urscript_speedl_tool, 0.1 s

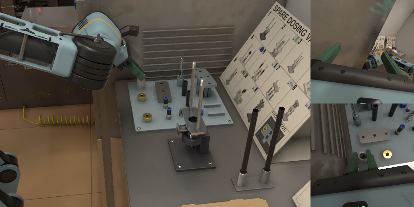R -37 594 1036, 62 78 8, 14 -1 -99, 23. L -338 99 1235, 90 14 -40, -40 -7 -92, 110. Base. Camera 646, 1 56 83, 100 -2 0

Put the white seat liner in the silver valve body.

speedl(in_tool([0.068, 0.127, -0.054, 0.00, 0.00, 0.00]), a=5) # right
rq_move(254) # right
speedl(in_tool([0.000, 0.000, 0.000, 0.00, 0.00, 0.00]), a=5) # left
rq_move(0) # left
set_base([0.000, 0.000, 0.00])
